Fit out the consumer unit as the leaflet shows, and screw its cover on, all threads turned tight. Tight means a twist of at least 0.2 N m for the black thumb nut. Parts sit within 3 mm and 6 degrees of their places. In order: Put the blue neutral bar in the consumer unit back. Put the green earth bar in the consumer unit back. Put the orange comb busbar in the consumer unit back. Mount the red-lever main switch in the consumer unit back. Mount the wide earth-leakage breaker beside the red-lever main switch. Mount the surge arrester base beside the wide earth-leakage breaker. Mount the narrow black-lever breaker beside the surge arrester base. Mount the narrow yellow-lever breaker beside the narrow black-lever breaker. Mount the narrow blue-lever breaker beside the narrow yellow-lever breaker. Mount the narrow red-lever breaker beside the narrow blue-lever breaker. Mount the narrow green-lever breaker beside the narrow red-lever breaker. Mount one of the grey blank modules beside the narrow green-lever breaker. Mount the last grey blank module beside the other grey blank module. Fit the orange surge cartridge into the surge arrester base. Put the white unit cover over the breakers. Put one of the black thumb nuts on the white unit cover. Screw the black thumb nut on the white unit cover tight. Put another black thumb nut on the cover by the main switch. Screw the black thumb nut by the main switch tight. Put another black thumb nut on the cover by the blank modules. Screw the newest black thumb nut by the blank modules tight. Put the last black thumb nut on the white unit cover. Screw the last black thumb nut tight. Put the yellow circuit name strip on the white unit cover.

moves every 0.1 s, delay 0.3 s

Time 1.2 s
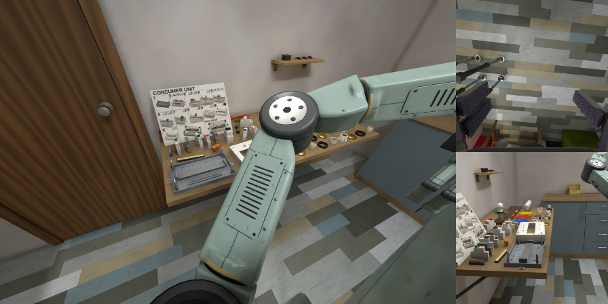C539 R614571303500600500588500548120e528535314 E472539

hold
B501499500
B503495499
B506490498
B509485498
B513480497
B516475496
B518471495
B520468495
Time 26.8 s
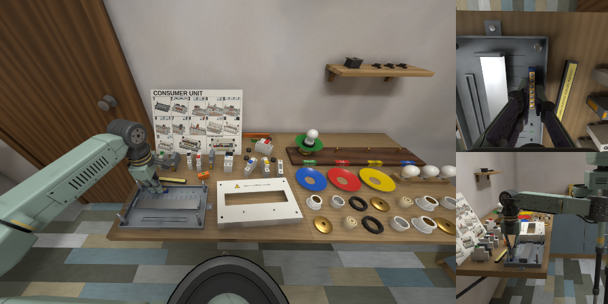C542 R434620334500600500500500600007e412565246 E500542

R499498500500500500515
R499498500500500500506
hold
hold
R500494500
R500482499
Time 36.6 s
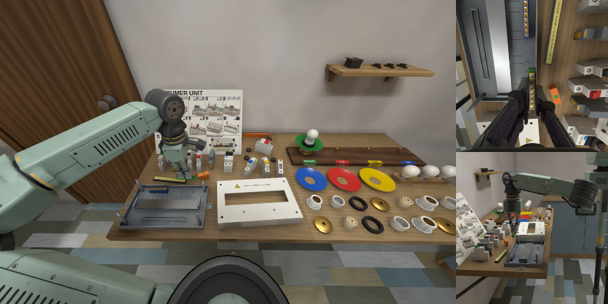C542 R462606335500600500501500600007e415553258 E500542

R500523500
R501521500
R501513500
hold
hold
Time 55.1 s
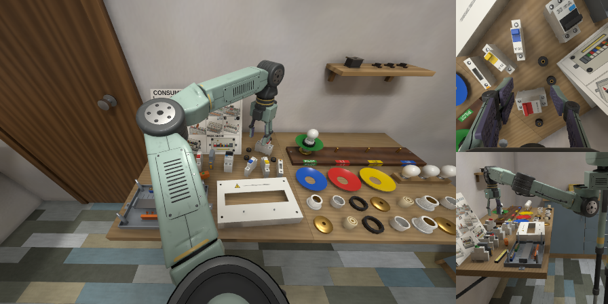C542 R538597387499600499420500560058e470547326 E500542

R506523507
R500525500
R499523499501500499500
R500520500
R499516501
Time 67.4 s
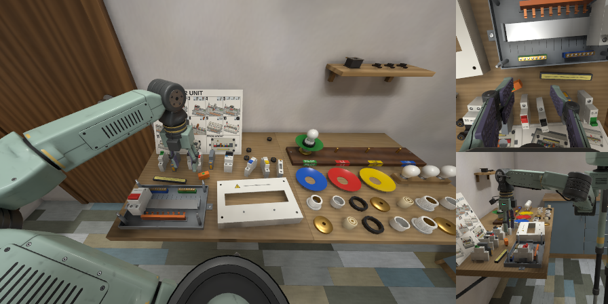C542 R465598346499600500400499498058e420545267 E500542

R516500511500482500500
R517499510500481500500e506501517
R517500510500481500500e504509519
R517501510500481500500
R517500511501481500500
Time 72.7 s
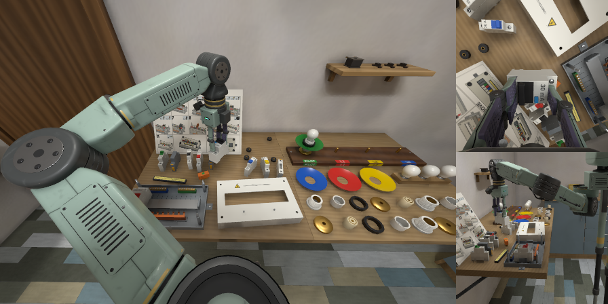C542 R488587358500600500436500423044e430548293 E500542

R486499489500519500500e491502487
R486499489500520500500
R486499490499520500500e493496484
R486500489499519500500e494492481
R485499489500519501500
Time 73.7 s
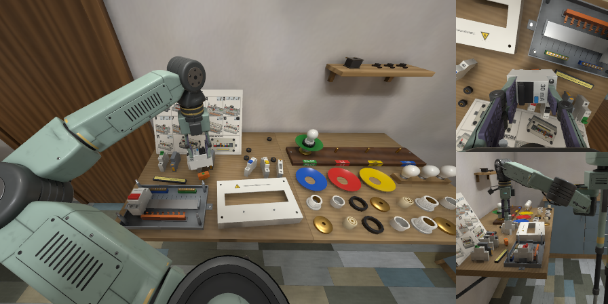C542 R473587346500600500401500484044e421551278 E500542

R486500489500520500500e496495481
R486499489500519500500
R486499490500519500500
R486500490499520500500e495505486
R486500490499519500500e498494482
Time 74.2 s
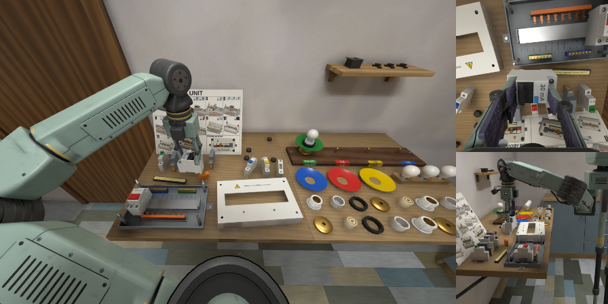C542 R467587341500600500401500517044e419550268 E500542

R486499490500519501500
R486499490500519500500e496504485
R486500489500519500500e498498482
R487499489500519500500e499496481
R487498488500520500500
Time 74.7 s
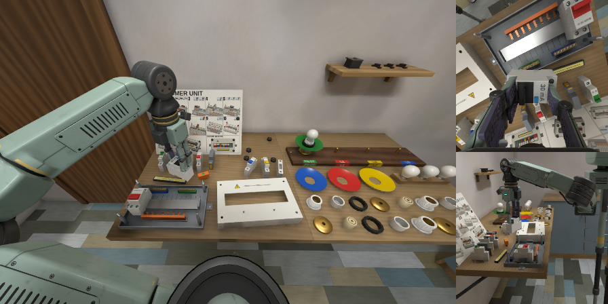C542 R458587335500600500415500553044e416551260 E500542

R486499488500520500500e498501483
R486500489500519500500e500495481
R487499489499519500500e500497483
R486499489499520500500e501496482
R485499489500519500500e501497481
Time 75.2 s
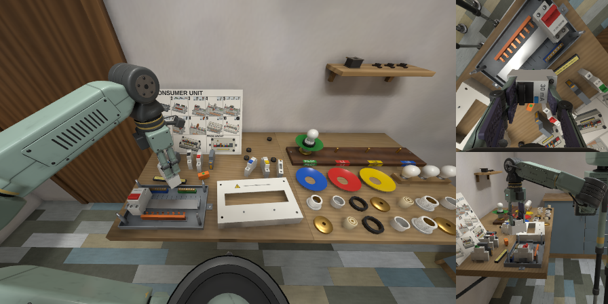C542 R451588329500600501440500580044e416550250 E500542

R485499488500520500500
R486499489500520501500e500502484
R486500490500519501500e502495483
R486500489500519500500e502498483
R486499489500519500500e503496483
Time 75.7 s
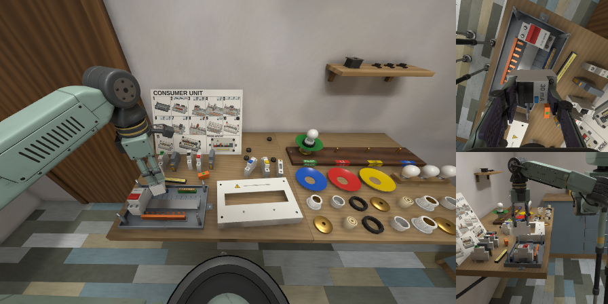C542 R444587324500600500469500595044e416550242 E500542

R486501490499518500500e503497484
R490509493499512500500
R495521498500504500500
R497526500
R497526500
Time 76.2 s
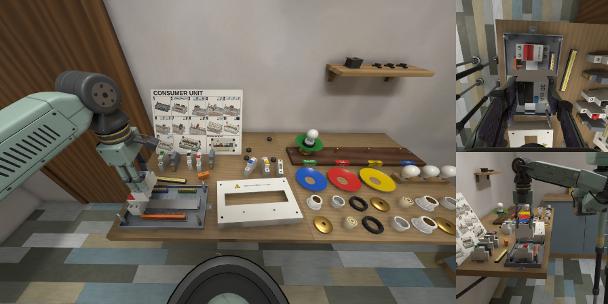C542 R437589319500600500500500600044e417550234 E500542

R498522500
R500518500
R500516500
R500515500
R500509501
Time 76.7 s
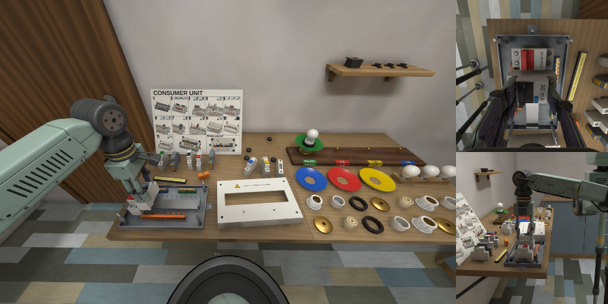C542 R436602319500600500500500600044e415557232 E500542

hold
R500499500
hold
hold
hold
R498502501
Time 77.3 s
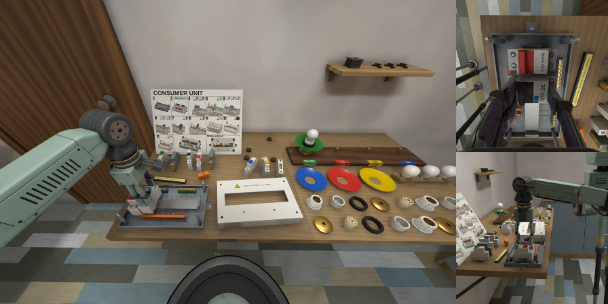C542 R436606319500600500500500600044e414559232 E500542

R496504501
R497504501
R499503500
R500504500
R500506500
R500506500
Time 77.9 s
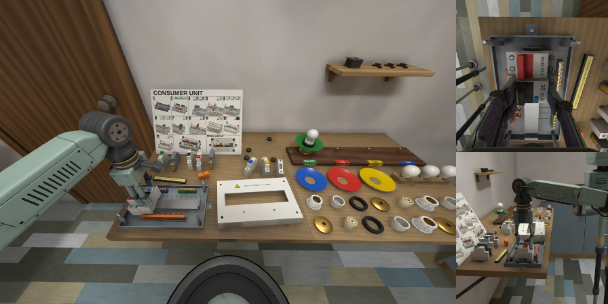C542 R435608319500600500500500600044e414560232 E500542

R500506500
R500505500
R500507500
hold
hold
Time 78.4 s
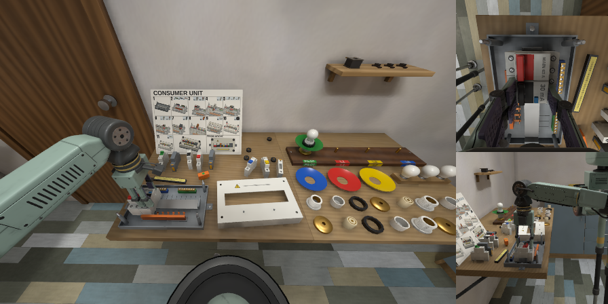C542 R435610319500600500500500600044e414561233 E500542

R501503500
R501498500
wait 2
R501498500500500500515
R501498500500500500509
hold
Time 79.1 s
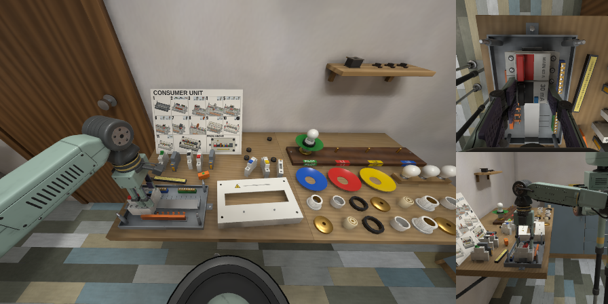C542 R435610319500600500500500600045e414561232 E500542

hold
R500497500
R499482501
R499469501
R499476500
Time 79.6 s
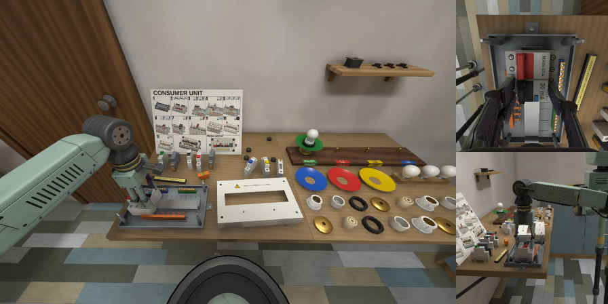C542 R436609319500600500500500600054e414560232 E500542

hold
R499500500
hold
R500500500
hold
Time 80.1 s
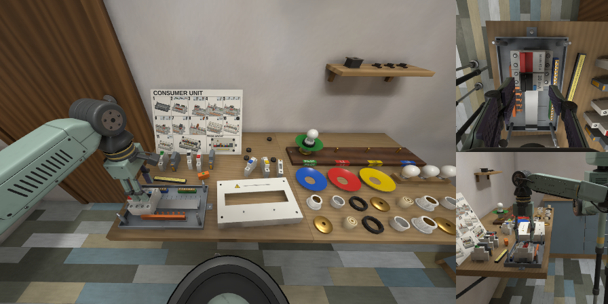C542 R435600319500600500500500600054e415556233 E500542

R507500502500496500534
R518499505500488500500e502488507
R526499508500483500500
R529500509500481500500
R528500508500481500500
R527499509500481500500
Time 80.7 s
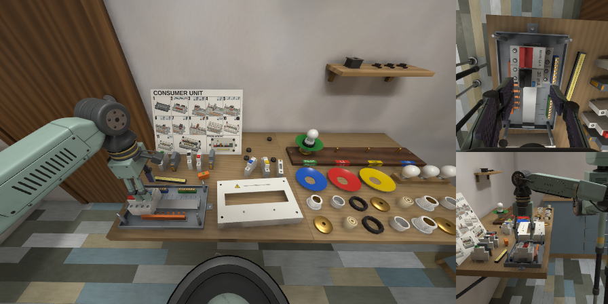C542 R440600321500600500489500599066e416553236 E500542

R527499509500481499500
R528499510500481499500e502495520
R527499509501481500500e500500521
R527500509501481500500e501499521
R527500509500481500500e500502524
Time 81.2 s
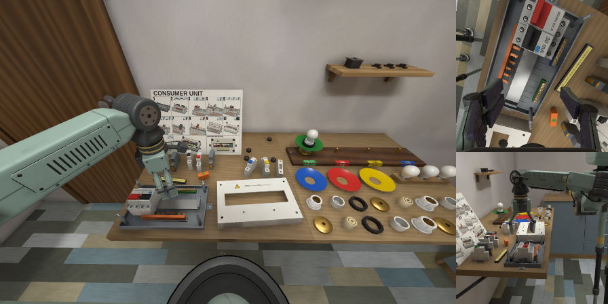C542 R456600326500600500452500588088e417545245 E500542

R528500509500481499500
R528500510500481499500e503500526
R527500510500481500500e502504529
R527501509500481500500
R527501509500481500500e505502526
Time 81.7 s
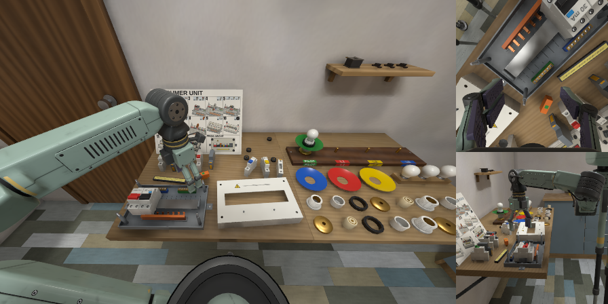C542 R469599331500600500427500569088e418545258 E500542

R527500508500481500500e506504527
R527500509500481500500e507501526
R528500509501481500500e508502528
R529500509501481500500e510501528
R528500510500481499500e511501528
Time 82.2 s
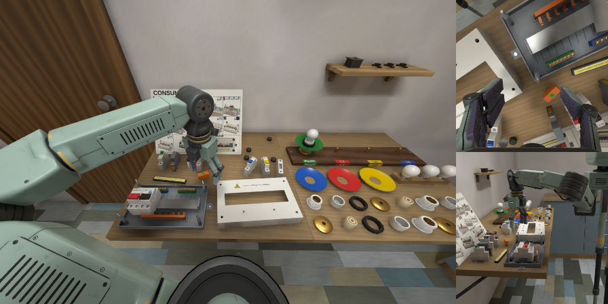C542 R484599335499600500408500540088e422545273 E500542

R527499510500481499500e512504528
R527499509500480500500
R527499509500481500500e516495523
R527498509501481500500e514503526
R528499509501481499500
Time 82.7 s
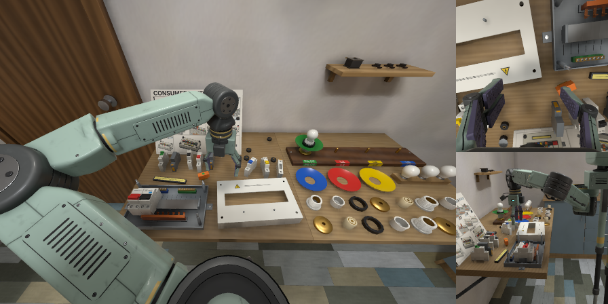C542 R498599341500600500400500505088e428546288 E500542

R528500509500481499500e517503525
R528500508500481500500e518507527
R528501508500481500500
R528501508500481500500
R529500508500481500500e522498520
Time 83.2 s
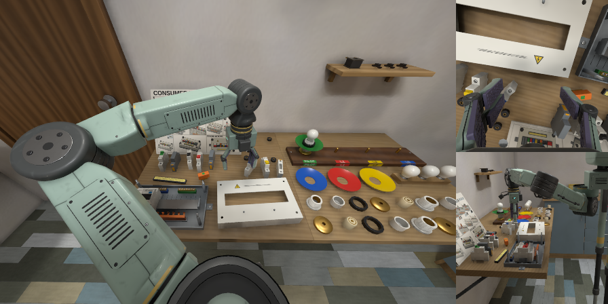C542 R513599345500600500405500470088e437547301 E500542

R529500509501481500500e521508523
R528501509501482499500
R528501509500481500500
R527500509500481500500e524494515
R528500509501481500500e523504518
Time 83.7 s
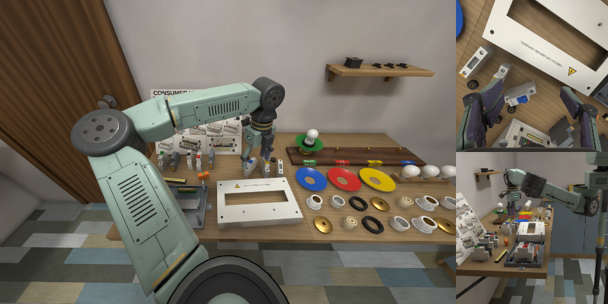C542 R530599350500600500423500436088e448547312 E500542

R527500509501481499500e522509518
R526500509500481499500
R526500509500481500500
R527499509500481500500
R524507509501482500500
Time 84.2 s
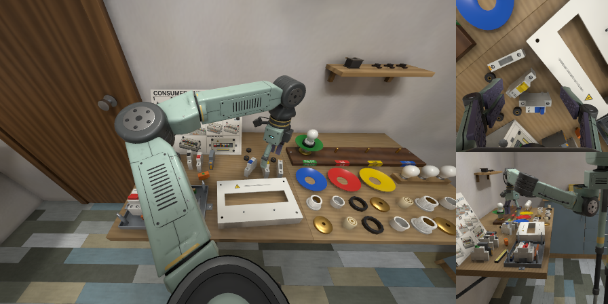C542 R543600355500600500447500415088e461547321 E500542

R519521508501484500500
R512531506500489499500
R506532502500495499500
R501524500e498513504
hold
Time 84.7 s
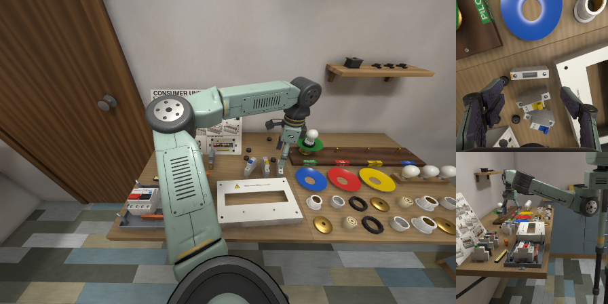C542 R555605360499600499476499403088e472547326 E500542

hold
R500499500
hold
R500504500
R500511499
